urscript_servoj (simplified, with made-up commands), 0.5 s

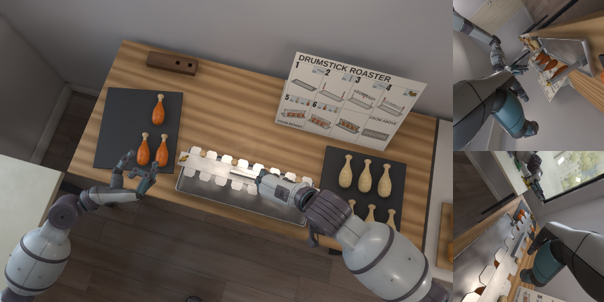R joints 94 54 -75 122 76 -51 -32, 649 -72 236, 50 1 -86, -1 100 1, 24, tips 21 27 153, 22 89 155, 9 54 93. L joints -1 46 18 128 119 -33 -154, 587 321 249, 98 -17 7, 17 99 1, 36, tips 22 -20 153, 22 -97 155, 9 -55 93. Torso joints 507. Base. Camera 418 12 1216, 27 8 -96, 28 -96 0
right: servoj([1.6493, 0.9420, -1.3062, 2.1290, 1.3217, -0.8943, -0.5558])
right: rq_move(204)
right: set_thumb([0.021, 0.027, 0.153])
right: set_index([0.022, 0.089, 0.155])
right: set_middle([0.009, 0.054, 0.093])
left: servoj([-0.0139, 0.8090, 0.3201, 2.2253, 2.0785, -0.5835, -2.6826])
left: rq_move(178)
left: set_thumb([0.022, -0.020, 0.153])
left: set_index([0.022, -0.097, 0.155])
left: set_middle([0.009, -0.055, 0.093])
set_torso([0.507])
set_base([0.000, 0.000, 0.0000])

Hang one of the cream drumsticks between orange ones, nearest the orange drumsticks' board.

right: servoj([1.6386, 1.1579, -1.2740, 2.0865, 1.6402, -0.9090, -0.8692])
right: rq_move(194)
right: set_thumb([0.022, 0.024, 0.153])
right: set_index([0.021, 0.091, 0.155])
left: servoj([-0.0140, 0.8099, 0.3205, 2.2265, 2.0772, -0.5808, -2.6807])
left: rq_move(177)
left: set_index([0.022, -0.098, 0.155])
left: set_middle([0.009, -0.055, 0.092])
set_base([0.000, 0.000, 0.0001])
